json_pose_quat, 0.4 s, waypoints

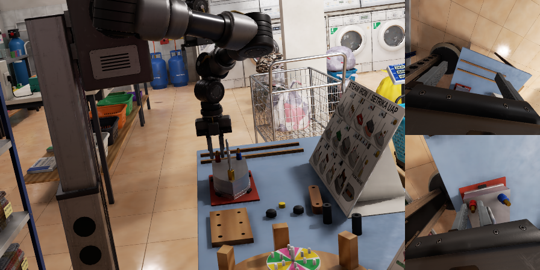R 312 53 85, 0 0 -100, 98 -19 0, 23. L 360 401 328, 0 0 -100, 100 -2 0, 110. Base. Camera 51 -1379 582, 15 95 -28, 97 -19 -12
{"right": {"position": [0.312, 0.053, 0.085], "rotation": [0.001, 0.772, 0.636, 0.001], "gripper": 0.023}, "left": {"position": [0.360, 0.401, 0.328], "rotation": [0.002, -0.715, -0.699, 0.000], "gripper": 0.110}, "base": [0.000, 0.000, 0.000]}

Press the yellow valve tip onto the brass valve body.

{"right": {"position": [0.315, 0.049, 0.135], "rotation": [0.001, 0.769, 0.640, 0.001]}}
